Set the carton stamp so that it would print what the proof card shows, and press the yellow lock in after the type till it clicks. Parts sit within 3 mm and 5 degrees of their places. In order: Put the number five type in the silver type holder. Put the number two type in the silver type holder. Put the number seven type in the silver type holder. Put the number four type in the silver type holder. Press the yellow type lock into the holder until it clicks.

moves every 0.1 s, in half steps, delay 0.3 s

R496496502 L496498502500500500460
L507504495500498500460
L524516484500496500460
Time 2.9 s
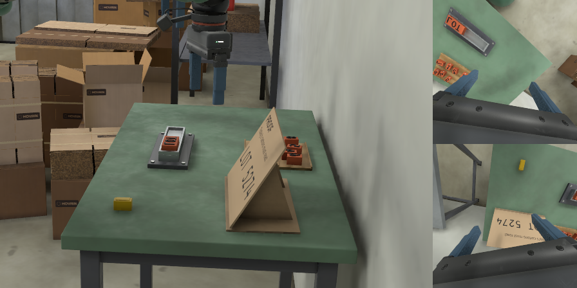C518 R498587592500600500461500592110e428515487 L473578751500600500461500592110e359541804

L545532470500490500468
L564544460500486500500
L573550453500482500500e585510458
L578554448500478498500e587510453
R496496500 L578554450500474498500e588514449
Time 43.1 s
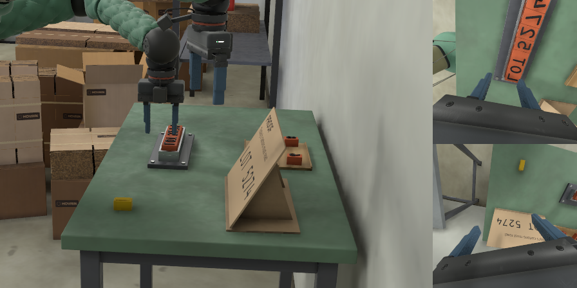C518 R498587592500600500461500592110e428514488 L470634675501600500600499498055e403564782

L473502387498498500500e561504416
L473502387e559506414
L473502389e555506411
L475502389e554506403
L475504391500498500500
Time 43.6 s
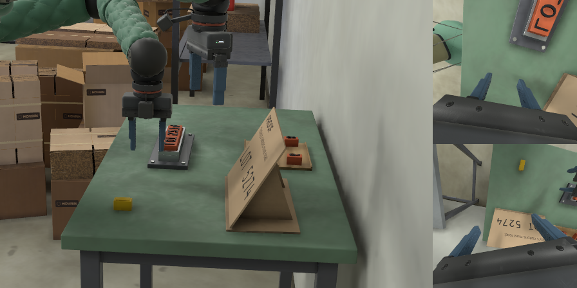C518 R499587592500600500461500592110e428514488 L465636646500600500600500499055e419562762

L475504391
L478514405
L481524426
L485532448e521522450
L492530477
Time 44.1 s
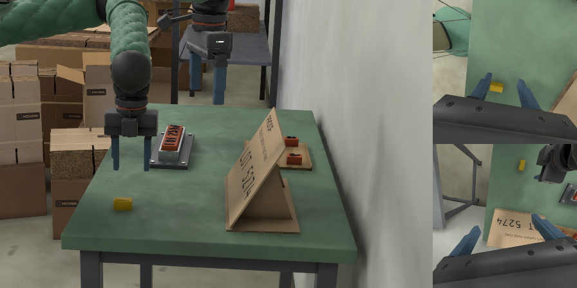C518 R499587592500600500461500592110e428514488 L459637617500600500600500501055e432562738

L497522494
hold
hold
hold
hold
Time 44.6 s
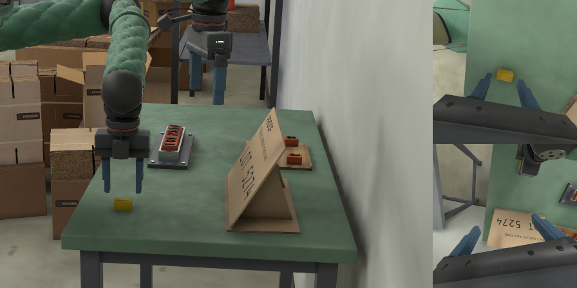C518 R498587592500600500461500592110e428514488 L456644605500600500600500501055e437566727

hold
hold
L496510502
L496522504
L496528504
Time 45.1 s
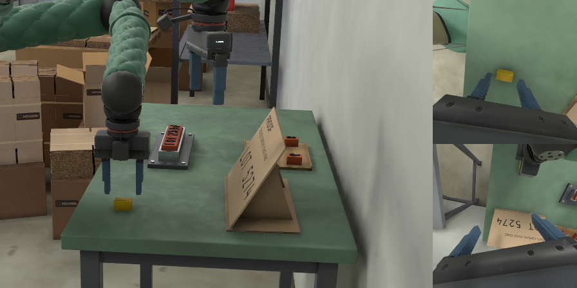C518 R498587592500600500461500592110e428514488 L456645605500600500600500501055e437566727

L498524504
L498514502
hold
hold
hold
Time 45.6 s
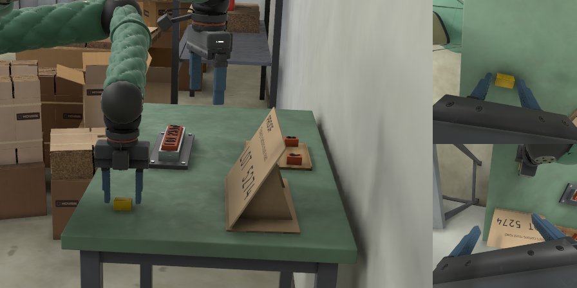C518 R499587592500600500461500592110e428514488 L456651606500600500600500501055e437569727

hold
L498498502500500500471
hold
hold
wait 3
L498484500
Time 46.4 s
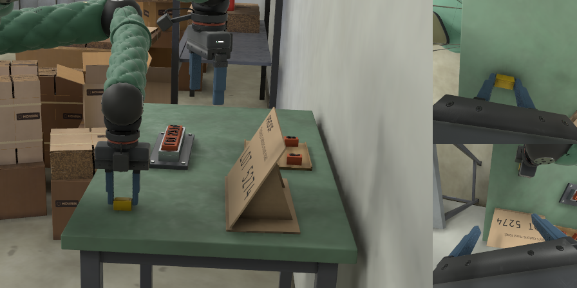C518 R499587592500600500461500592110e428514488 L456651606500600500600500501037e437570727

L498462502
L499440510
L501426526e488468523
L507430553e479470546
L512450582500502500500e471480569
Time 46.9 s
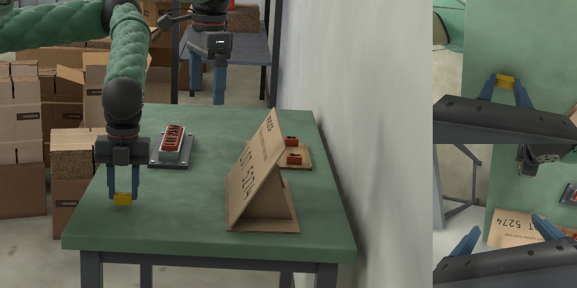C518 R499587592500600500461500592110e428514488 L456647606500600500600500501037e437568728

L516472602e465500585
L521486613e458504592
L520494615500500500500e457510588
L519496612e455512584
L519494612500502500500e451512583
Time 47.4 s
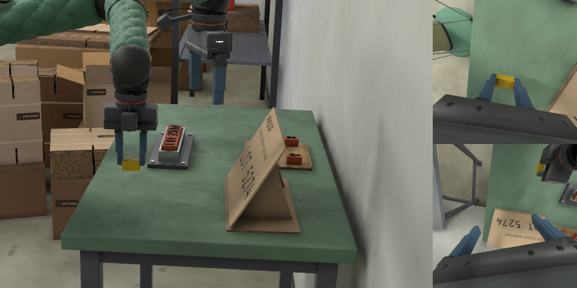C518 R498587593500600500461500592110e429514488 L460634624500600500600500500037e430561743

L518496614e450512577
L518496614
L519496612
L518496614502502500500
L519496610e448512561
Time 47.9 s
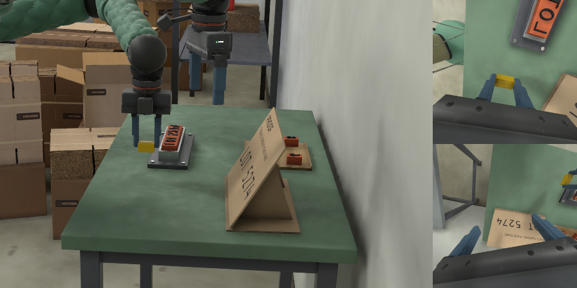C518 R498587592500600500461500592110e428514488 L465634653500600499600500499037e416562766

L521496613e446506557
L519496612500502498500
L520494615
L519496610
L519496610e454514539
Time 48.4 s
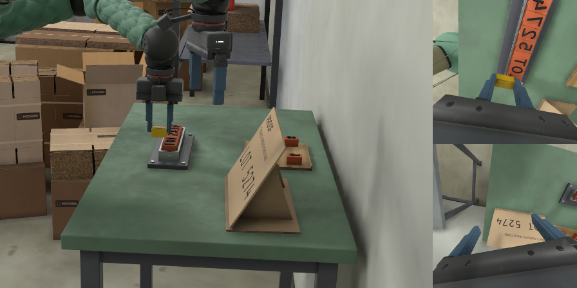C518 R498587592500600500461500592110e428515488 L471633682500600500600500498037e401564784

L517498608e456508534
L516498598502502500500e463508528
L513504586e472512521
L510508563
L504516539
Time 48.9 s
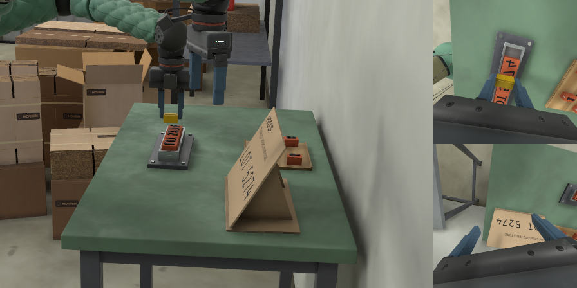C518 R498587592500600500461500592110e428515488 L476633710501600499600499497037e386566797

L502514516
L499508506
L498498502
hold
hold
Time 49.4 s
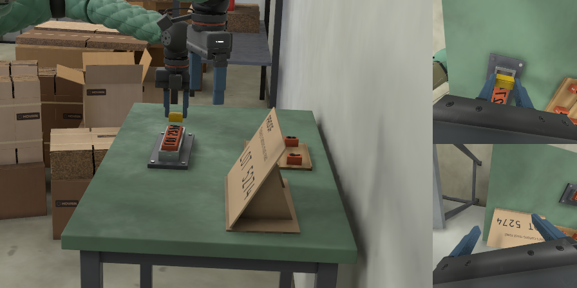C518 R498587592500600500461500592110e428515487 L478637722500600500600500496037e380569801

hold
L496504502498500500500
L496512502
L496516502
L498514502
L498510498
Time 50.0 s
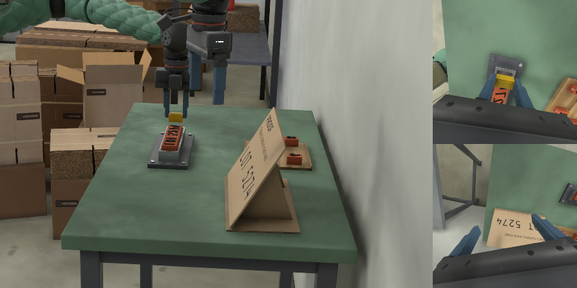C518 R498587592500600500461500592110e428515487 L478637722500600500600500496037e380569801

L496506496
L496506498
L498506502
L498508504
L497506506
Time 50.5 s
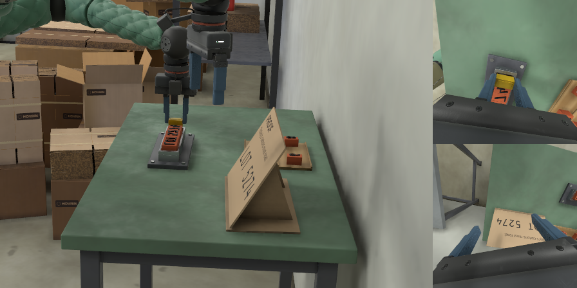C518 R499587592500600500461500592110e428515487 L478641722500600500600500496037e380572802

L497506506
L498506504
hold
hold
hold
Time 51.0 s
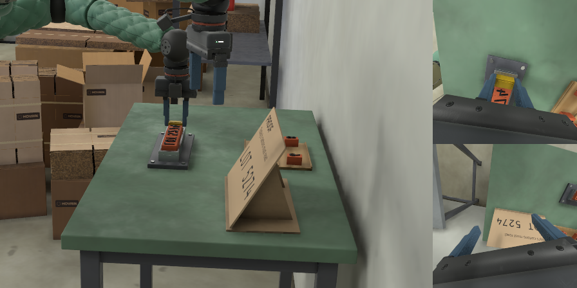C518 R498587592500600500461500592110e428515487 L478643722500600499600500496037e380573802

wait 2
L498504504
L498508504
L498512504
L498514504
L498516504
L496516504
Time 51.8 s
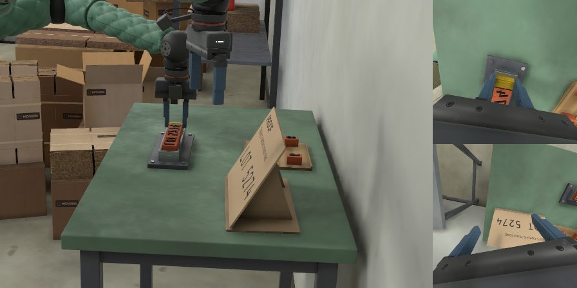C518 R498587592500600500461500592110e428515488 L478644722500600499600500496037e380573802

hold
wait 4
L496508504
L496502504e509500495
L496496504e509498495
L496492504e509498495
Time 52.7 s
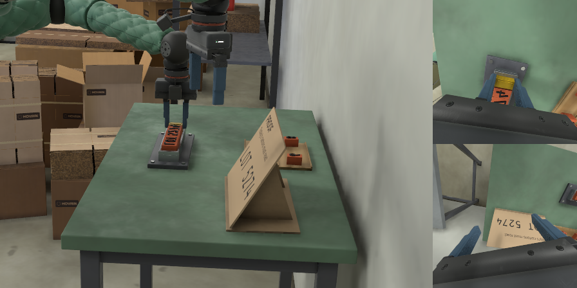C518 R498587592500600500461500592110e429515488 L478644722501600499600499496037e380574802

Le509502495
L496490504
hold
hold
L496490504500500500513
hold
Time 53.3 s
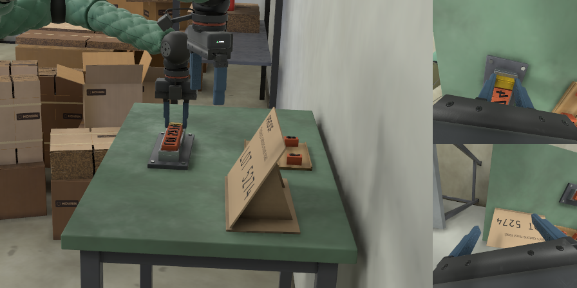C518 R499587592500600500461500592110e428514487 L478644722500600499600500496037e380573802

hold
L498496502
L500486500
L500464500
L494432501e501470494
L486408503
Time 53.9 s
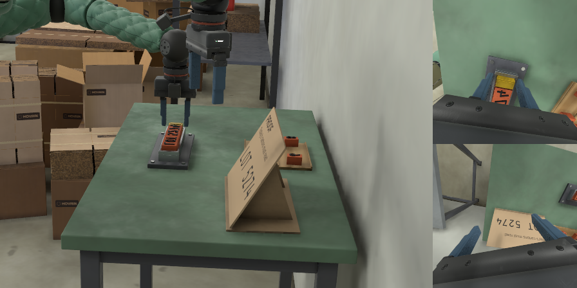C518 R498587593500600500461500592110e428514487 L478643722501600499600499496050e380573802

L471394505500500500540
L453394509500500500540
L436410512500500500540e458464516
L420422516500500500540e448468521
L418436516500500502531e445478523
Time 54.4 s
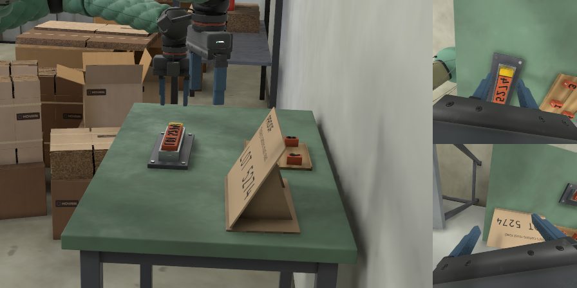C518 R499587592500600500461500592110e428515487 L476625723501600499600499496050e376565803

L426450515e452488519
L443462510
L459472506
L476482504500500500500
hold
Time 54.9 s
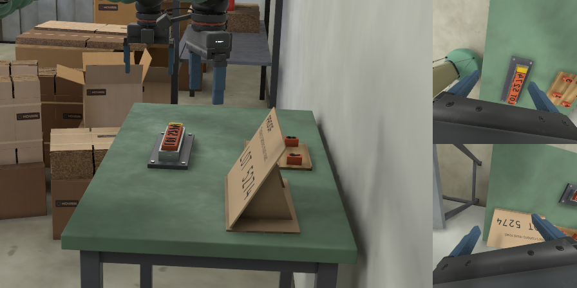C518 R498587592500600500461500592110e428515487 L459608726501600499600499496104e361557808

hold
hold
L496498502
hold
hold
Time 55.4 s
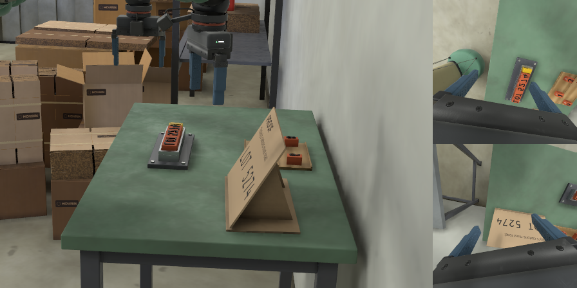C518 R499587592500600500461500592110e428515487 L452603727500600499600499496110e357556810

hold
hold
hold
hold
hold
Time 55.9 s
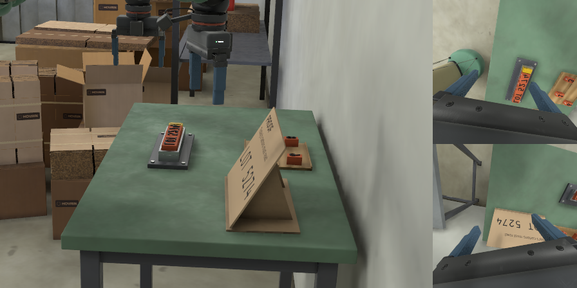C518 R498587592500600500461500592110e428515487 L452603727500600499600500496110e357556810

hold
hold
hold
hold
hold
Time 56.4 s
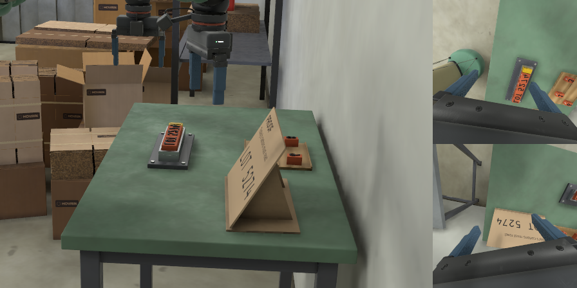C518 R498587592500600500461500592110e428515487 L452603727500600499600500496110e357556810

done
